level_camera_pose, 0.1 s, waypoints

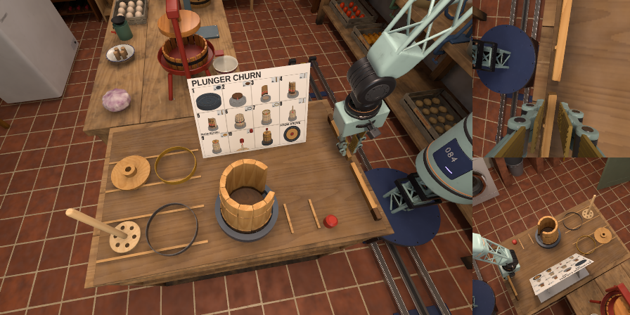R 403 704 448, 25 97 4, -95 26 -15, 24. Camera 1593, -2 86 51, 100 2 0
R601676362525597504405526485024

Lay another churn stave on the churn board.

R598668361525597505405526484025
